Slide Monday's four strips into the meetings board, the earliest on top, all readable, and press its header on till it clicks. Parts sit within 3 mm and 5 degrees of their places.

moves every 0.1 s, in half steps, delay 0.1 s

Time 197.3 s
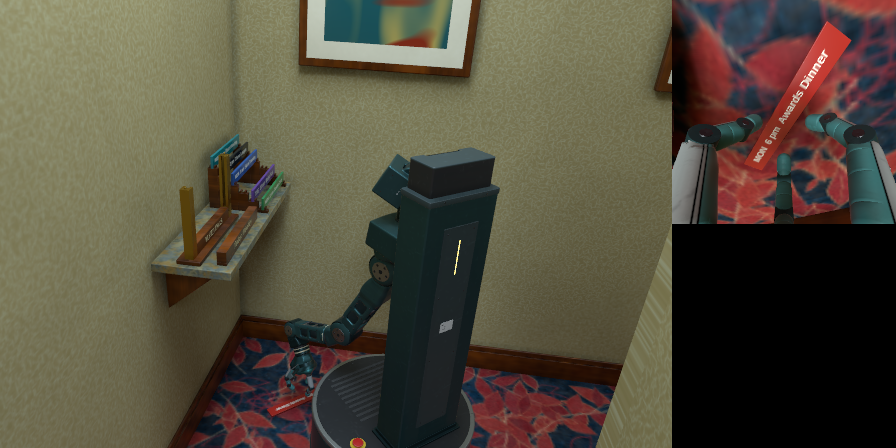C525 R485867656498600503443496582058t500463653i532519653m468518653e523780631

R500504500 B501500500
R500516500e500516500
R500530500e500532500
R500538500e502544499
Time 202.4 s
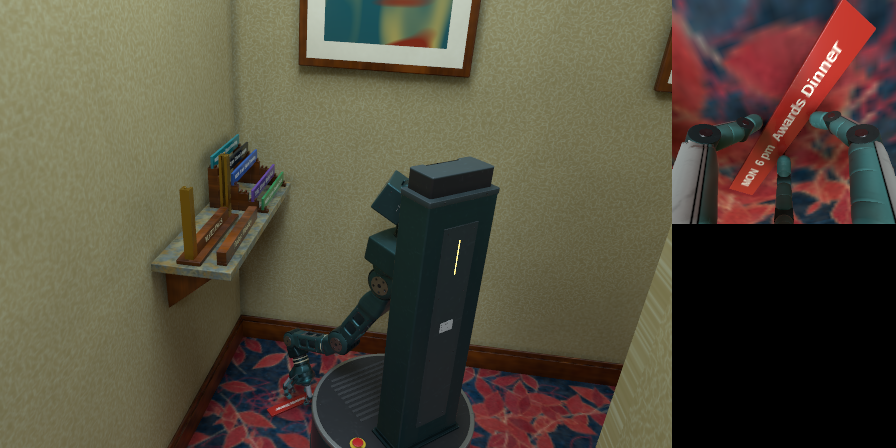C525 R484879657497600504443495582068t500463653i538522654m462522655e522791632

R506502492i495497499m505497498
R503508495i495497499m506497498
R501514498
R501516498
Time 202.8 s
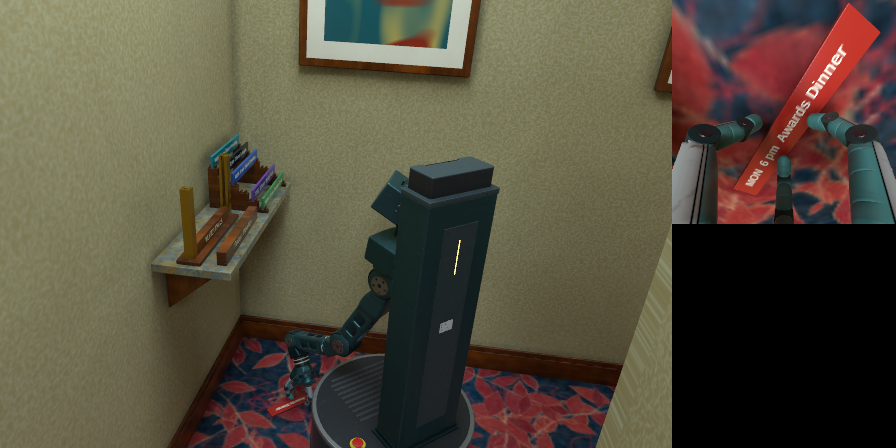C525 R485880656497600504443495582061t500463653i533519653m466520653e522791632

R502518499m502499500
R502520499
R502520499
R502520499m502499501
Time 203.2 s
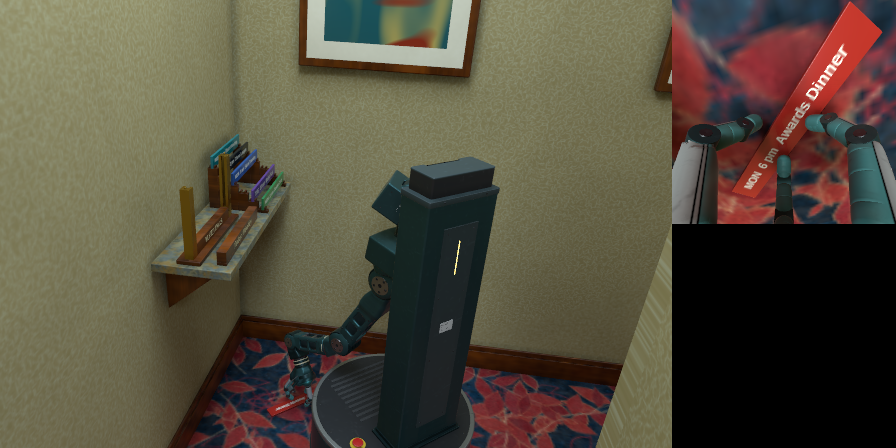C525 R484880656497600505443494582059t500463653i532518651m467519651e522791632

R502518499
R502518499m502499502
Ri502501502
Ri502501503
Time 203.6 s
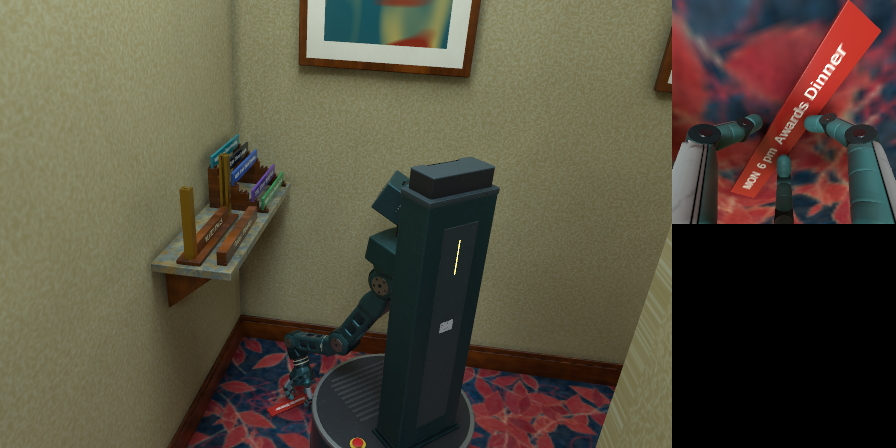C525 R484880657497600505443494582057t500463653i531518651m468519652e521791632

hold
Rm501499503
R504518499i503502503
R502518501i504502503
R501520502
Rm500500502
Ri505503503
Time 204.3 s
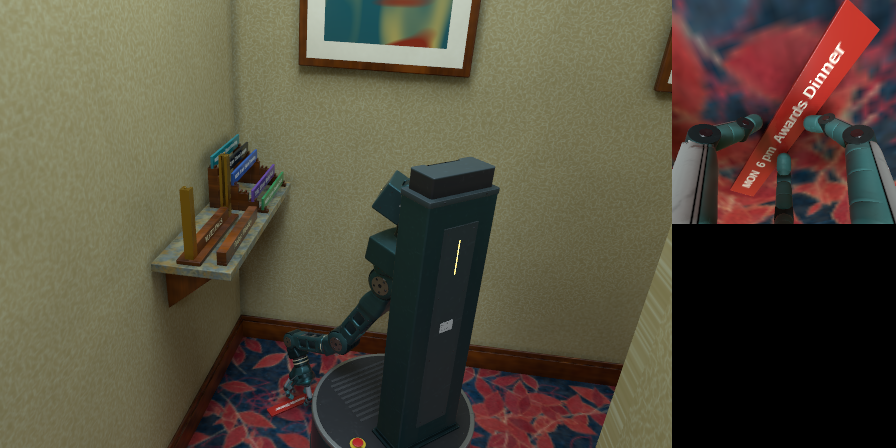C525 R483880657497600505443494582055t500463653i530517652m470518652e521790633

Rm498501502
Ri506504503
R502520499i507504503
R502514501m497502502
R501508502i508504503
R501502502m496502502
R499498502t500499500i510506502m494503502
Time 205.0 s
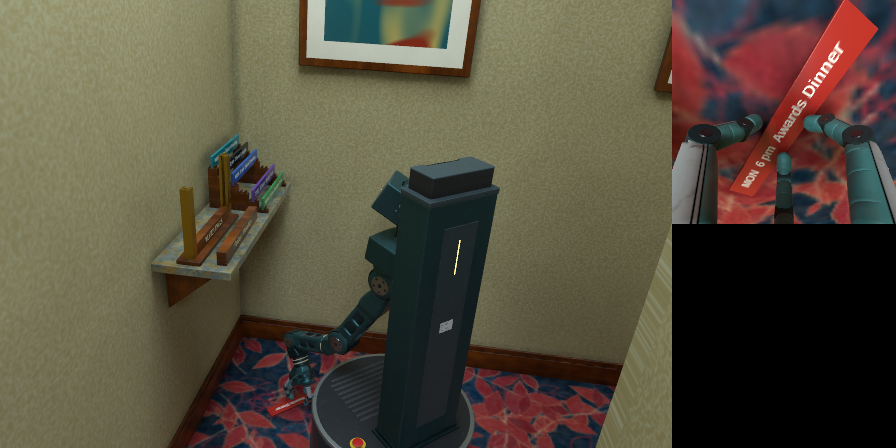C525 R483880657497600504443495582057t500463653i532518653m469518653e521791633

R500496500t500497500i511506501m493504501
R500496500m494504500
Ri500500499m498501499
R499498502i495497498m501499498
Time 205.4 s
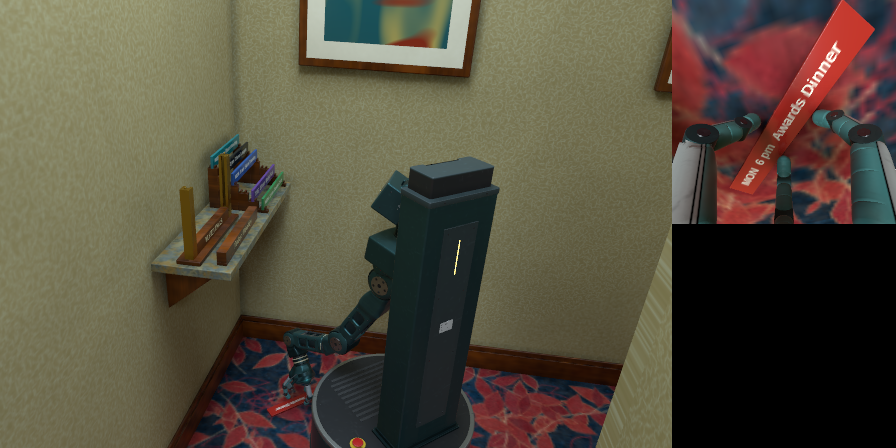C525 R483879657497600504443495582071t500460653i541524654m463522654e521791633

hold
Ri496498499m502499499
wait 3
R501504498
R503508497
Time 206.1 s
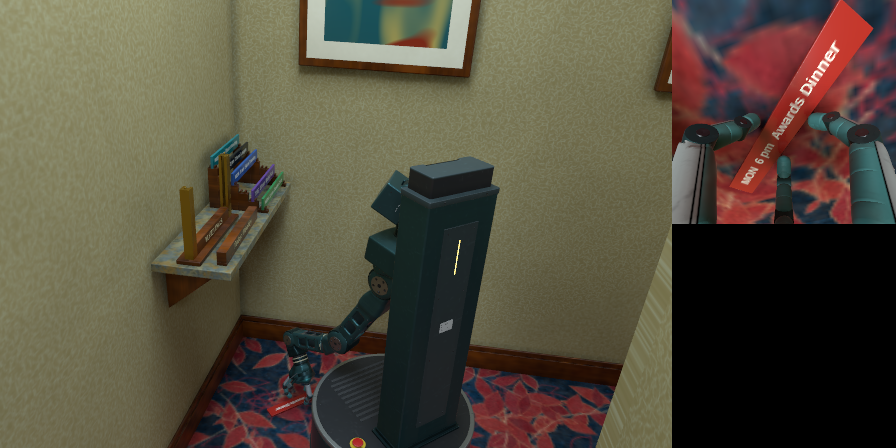C525 R483879658497600504443495582065t500460653i535520653m465520652e521790633

R503512497
R502512499
R500512500
R500516500
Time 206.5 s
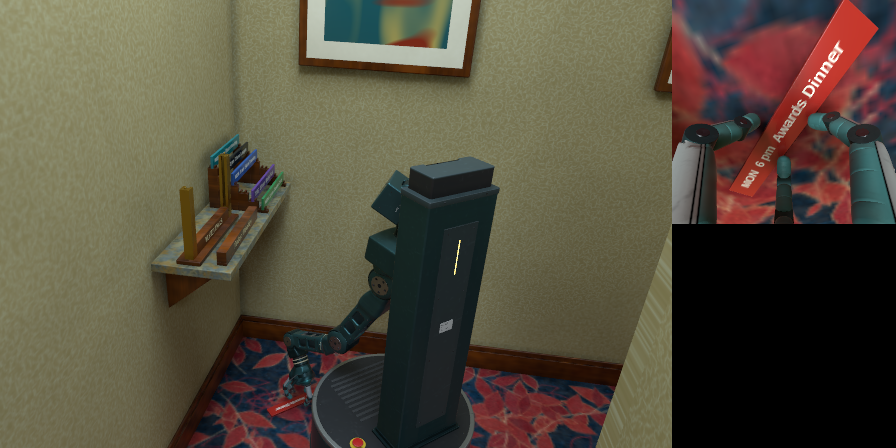C525 R483880657497600504443495582065t500460653i535520652m465520652e520790633

R501516502m500500501
R501516502
R501516502m500500502
Ri501501502
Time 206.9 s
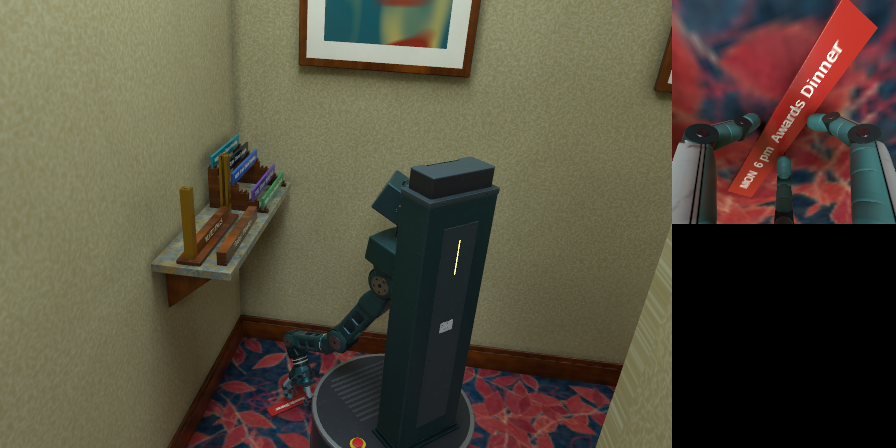C525 R483880658497600504443495582063t500460653i534520651m466520651e519790634

R502516499498500499500
R505516496i502501503
Ri503502503
Ri501500501
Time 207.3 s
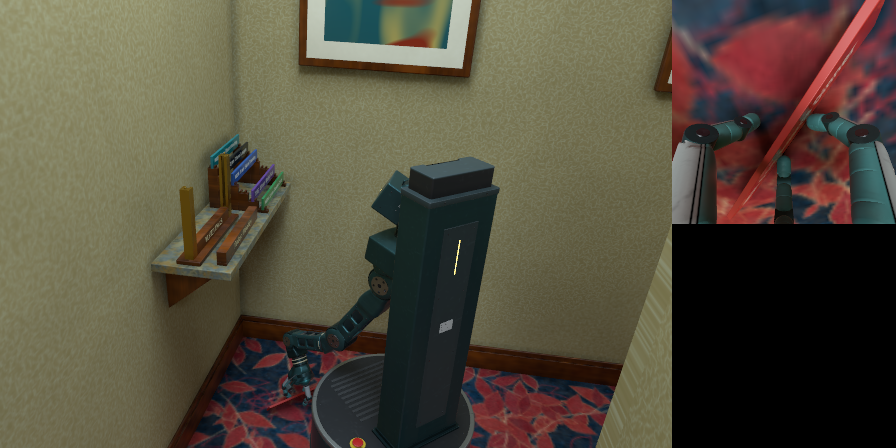C525 R483881658497600503443495582063t500462652i535520653m465520653e518789635

Ri499500499
Ri496498499m503499499
R502504501t500500501i496497499m504498499
R501504504499500498500t500505500i491495498m509495498
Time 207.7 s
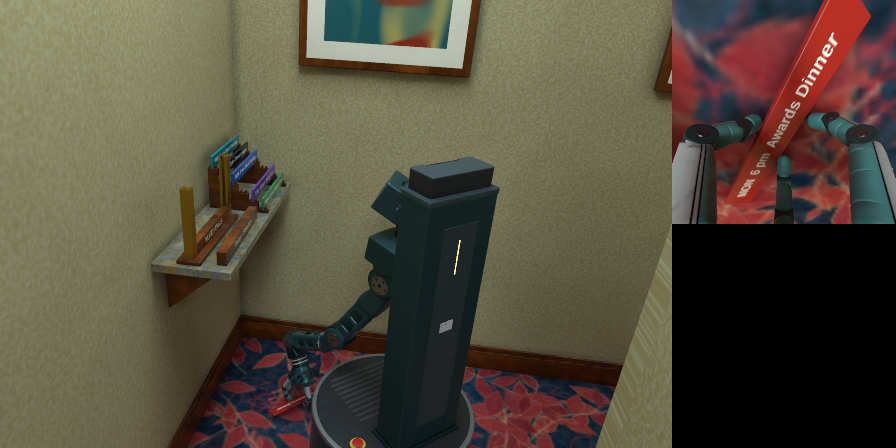C525 R483882658497600503443496582061t500462652i534520653m466520653e518788636

R500502506t500509498i487493496m513492496
R498502507499500498500t500511497i487493495m514492495
R495500505t500512497i489494496m513492496
R495498504498500499500t500509498i492496498m509495497
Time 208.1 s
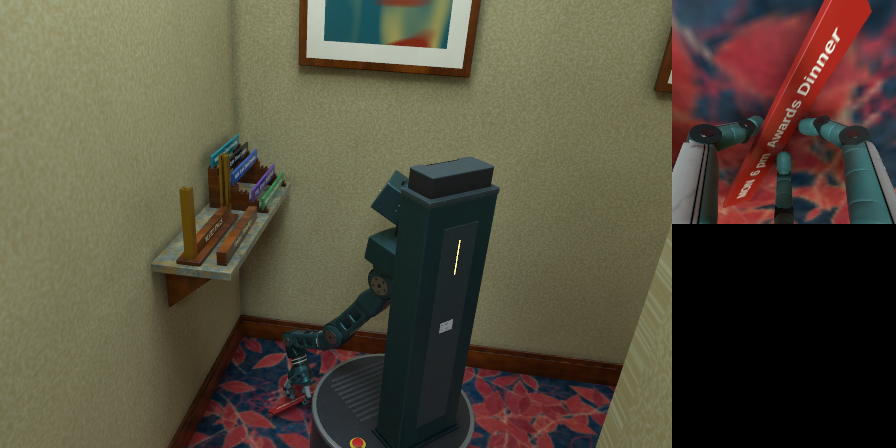C525 R482882659499600502443498582037t500470650i521512649m477513649e515786638

R495496505t500507499i495497499m507496499
R496494507498500499500t500506499i495497499m506497499
R497496505498500499500t500505500i495497499m505497499
R497498503t500504500i495497499m505497499
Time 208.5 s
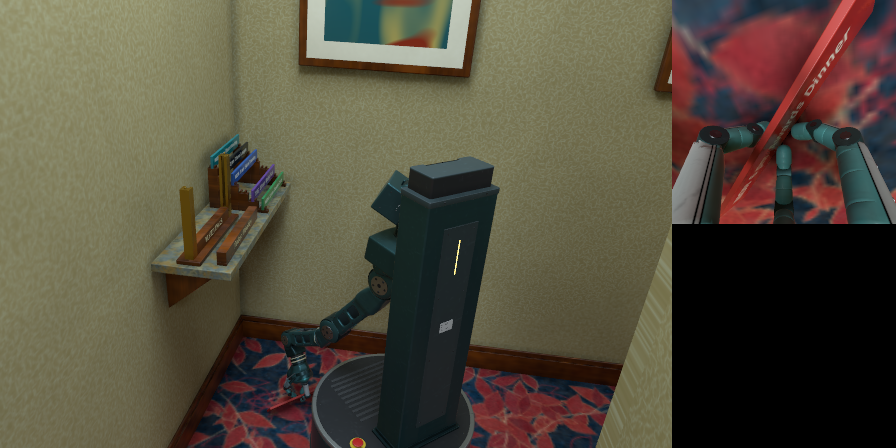C525 R482881660500600501443499582021t500479649i515509648m485508648e512783641

Rt500504500i495497499
Rt500505499i495497498m504498499
Rt500505499i495497498m504498499
R499500502t500505499i495497498m504498499
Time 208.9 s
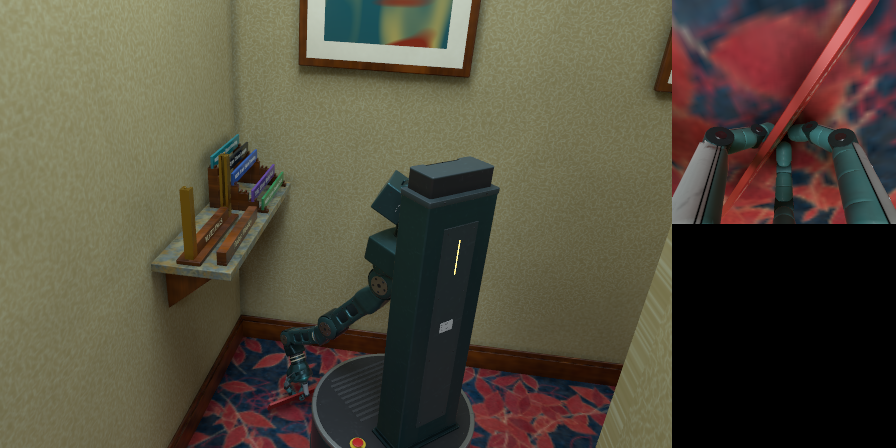C525 R481881660500600500443500582012t500483649i511507648m489506647e511782642

Rt500504499i496498499
Rt500505499m503498500
Ri496498499m504498499
Rt500506498
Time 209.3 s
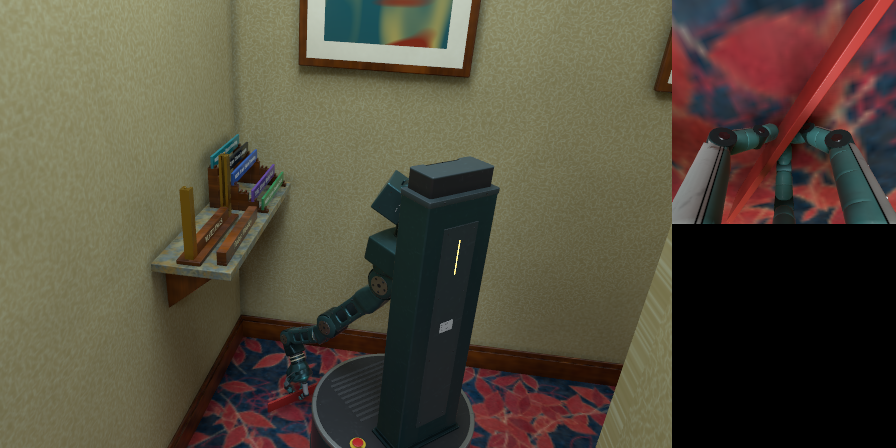C525 R481881660500600500443500582008t500484650i509505647m491505648e510781642

R500500500i495497499m505497498
hold
Rt500507498
hold
R500502500t500508497i495497497m505497498
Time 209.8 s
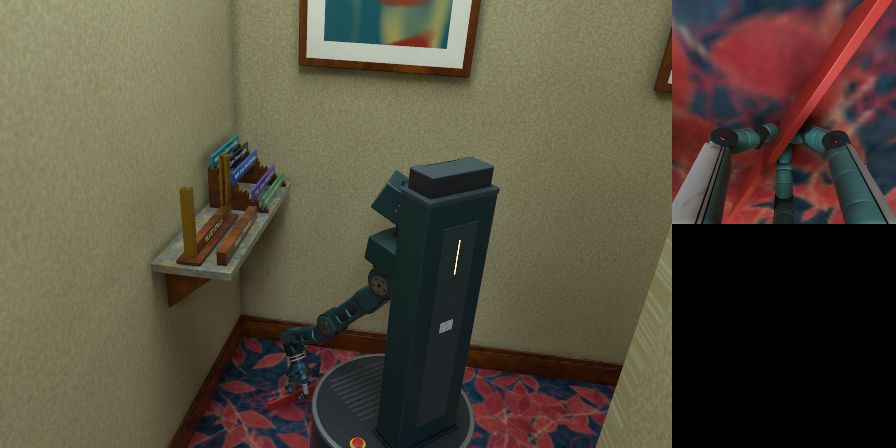C525 R481881661500600500443500582007t500484651i508505648m492505648e511781642

R500504500
hold
Rt500507497i496497498m504497498
R502502499t500503499i498499499m502499499
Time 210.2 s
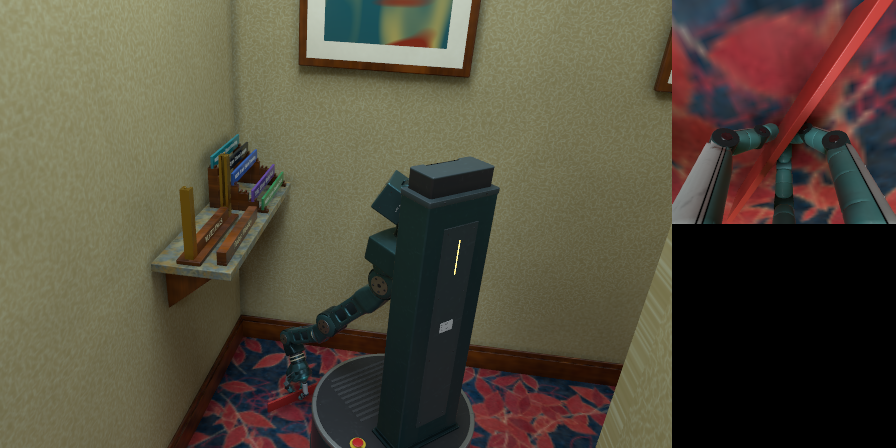C525 R481881661500600500443500582006t500484651i508504648m492504648e510781643

R502500499t500499500i501500500m499500500
Rt500499500m499501500
R500500500t500498500i502501500m498501500
R500492500502500501500t500498500i502501500m497501500
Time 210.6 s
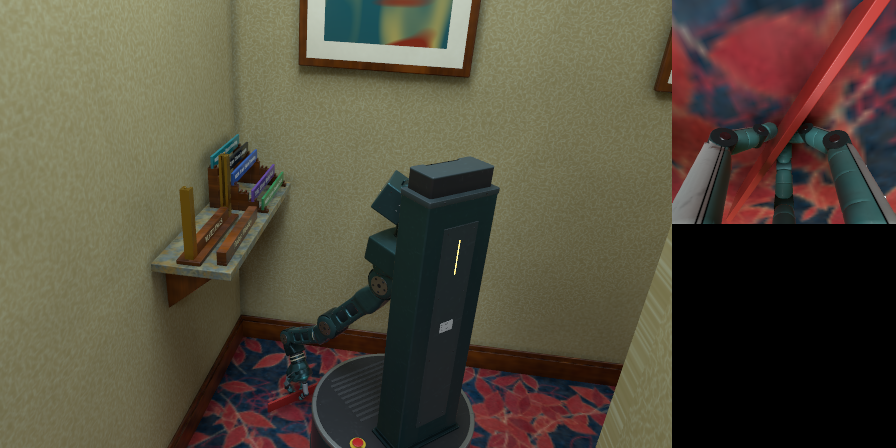C525 R481881661500600500443500582009t500482651i509505648m491505648e511782642

R500478500507500504500t500496500i505503501m494503501
R503470497510500508500t500491501i511507503m489506503
R504460491515500510500i512507503m489507503
R507454486518500512500t500500501i506503503m495503503
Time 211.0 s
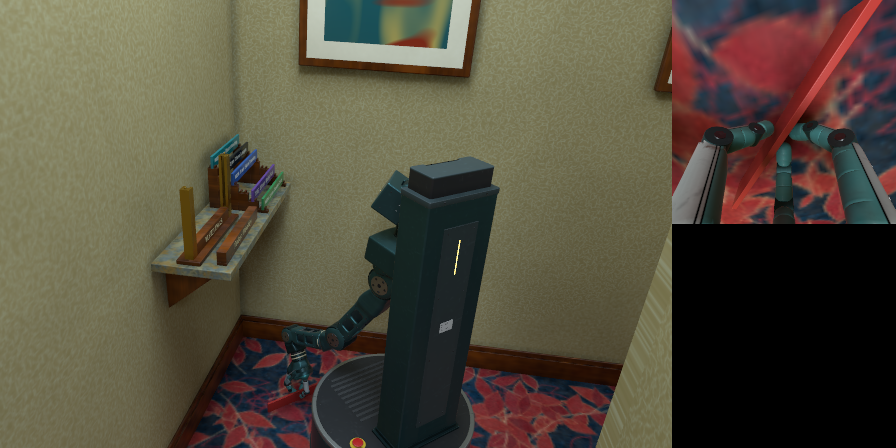C525 R481875660495600507443492582029t500474652i518510651m482510651e522791633

R506458484516506512500
R503472487511518509500t500503500m500500501
R500486492501534504500
R497496497494546502500
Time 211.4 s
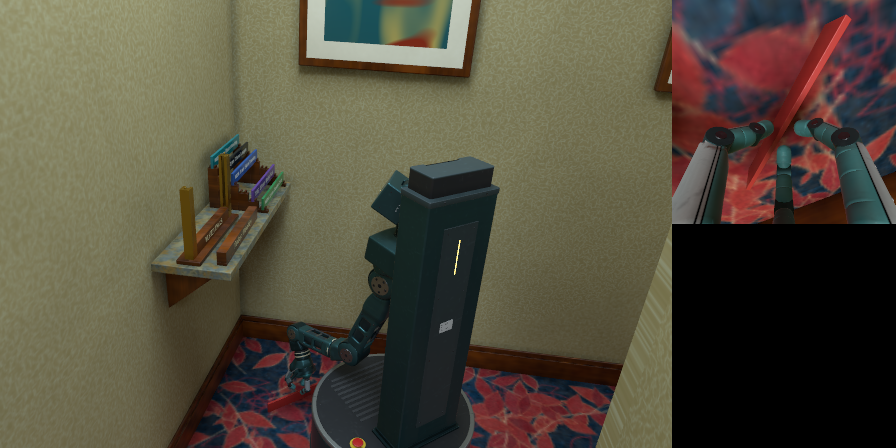C525 R482869658491598515454482587029t500477652i520511652m480511652e530796625

R498500501490556501500i501500500
R500500500487560499500
R501498502487560499500
R501500502487558499500
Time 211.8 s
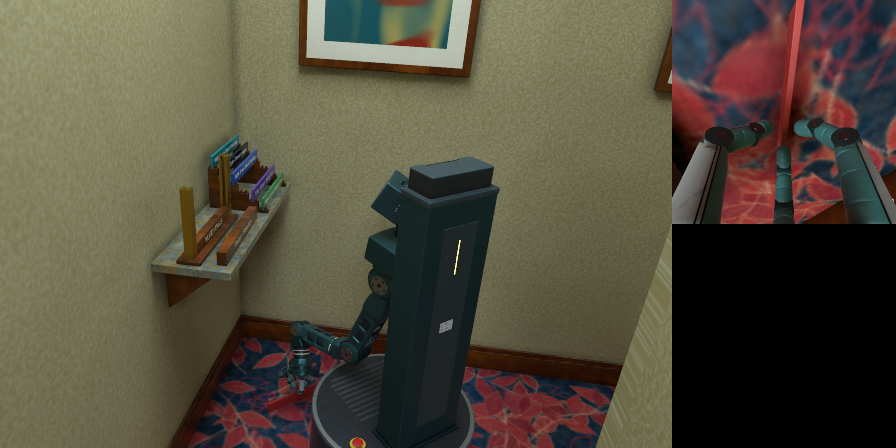C525 R482868658497599510493490599030t500477652i520512652m480511652e531796627

R500500500487556499500
R500500500489552499500
R500500500492544500500
R500500500492536500500
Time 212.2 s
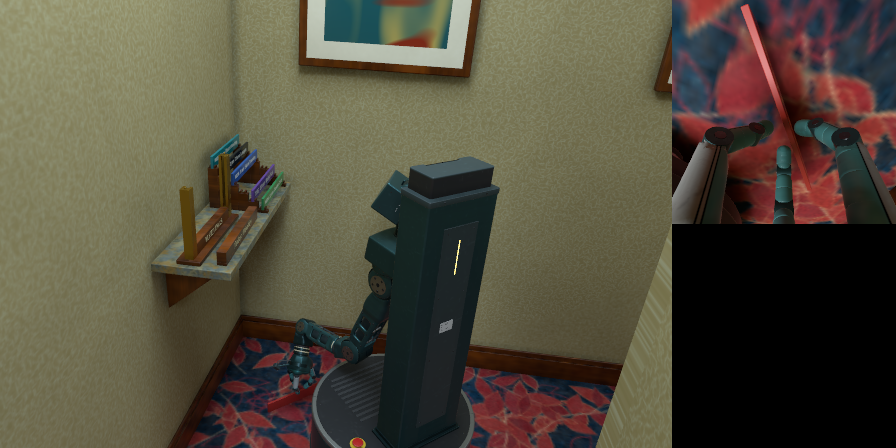C525 R482868658500600503529497596030t500477652i520512652m480512652e533796627

R500500500494526500500
R500500500496518501500
hold
R500500500500502500500
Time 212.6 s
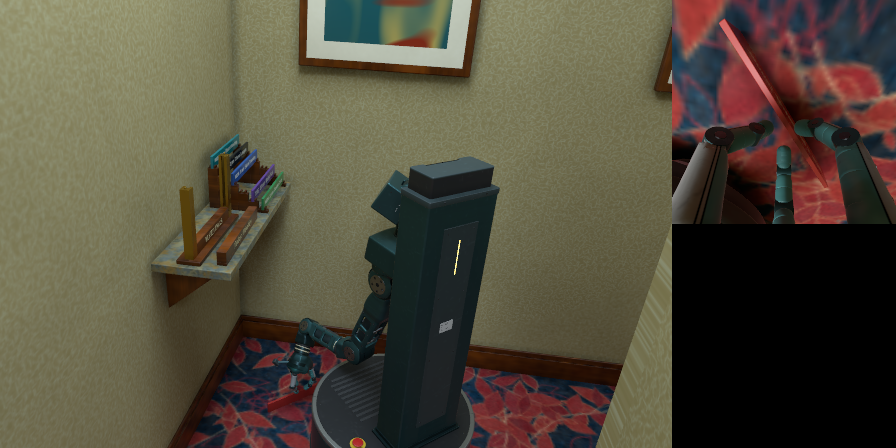C525 R482868657500600500542500591030t500477652i520512652m480512652e534796627

hold
hold
R504514505t500501499i498499499m502499499
R506528509t500507497i491495496m509495496
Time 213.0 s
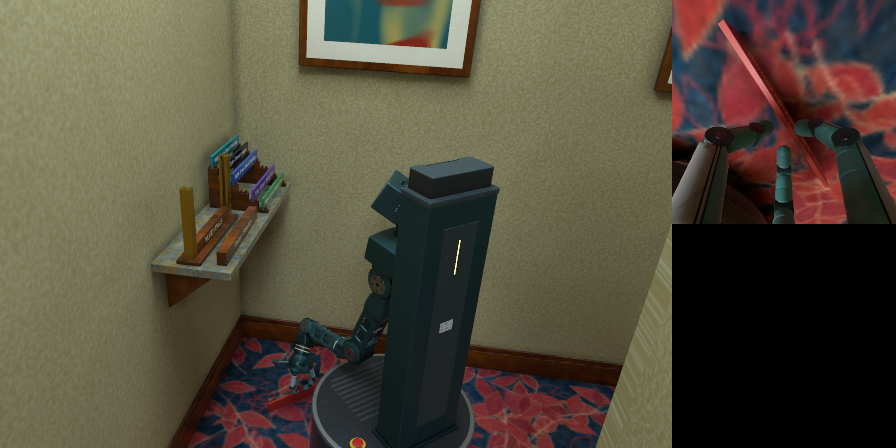C525 R482869658500600500542500591030t500477652i520512652m480511652e534796627

R506534507t500502500i497498499m503498499
R504530501t500507498i490494496m510494496
R502526499t500497502i504502502m496502502
R502522499
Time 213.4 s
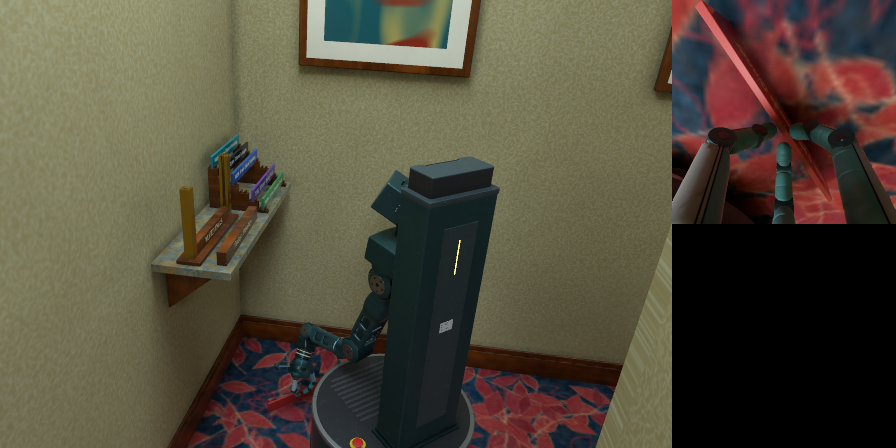C525 R483876659500600500542500591015t500483650i513508650m487507649e533795629

R502516499i507504503m492504503
R500506500i503502502m496502502
Ri501501501m499501501
hold
hold
